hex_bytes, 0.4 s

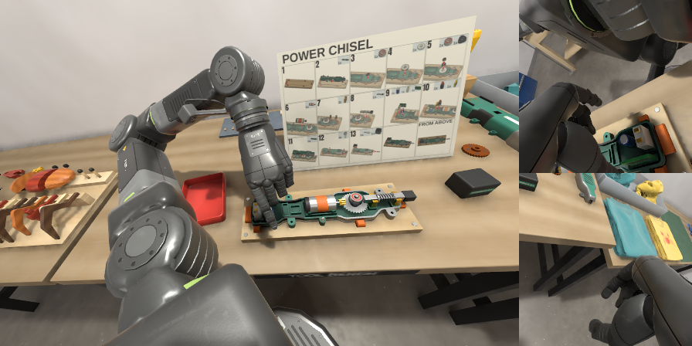R 436 222 -107, 7 100 -6, 67 0 74, 18, tips 15 24 124, 15 70 125, 6 43 74, -10 41 66, -22 39 59. L -33 283 208, 7 100 -2, -18 3 98, 72, tips 15 13 123, 15 -106 123, 6 -43 75, -10 -40 66, -21 -39 59. Base. Head 54 39. Camera 375, -12 71 70, 99 17 0

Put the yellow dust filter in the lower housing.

800800800800800800D1D8008008008008008008008008008008008008008008008369A27EF82A7DF7127A67FA7478178018EB816800800800800800800800800800800800800800800
